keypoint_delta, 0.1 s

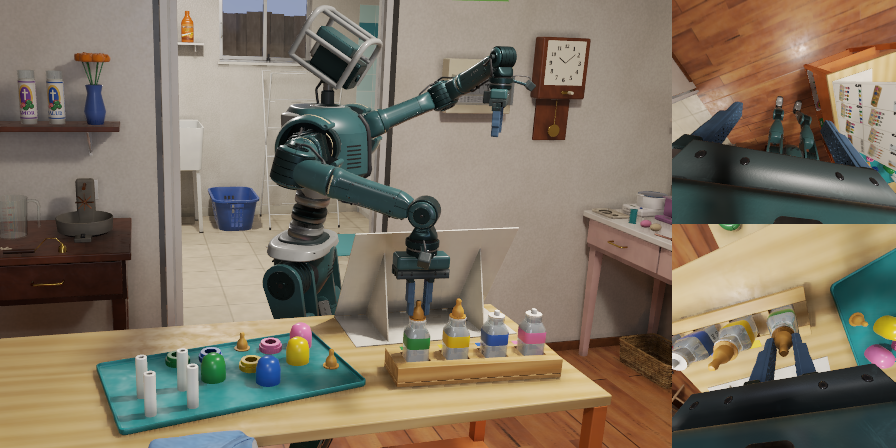R 191 536 1397, 0 100 -1, -99 0 -17, 23. L 477 231 2067, 0 100 0, -29 0 -96, 110. Base. Camera 689, 1 25 97, 100 -3 0

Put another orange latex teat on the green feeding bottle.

R500502500514500502485500497 L500500500 B500500500
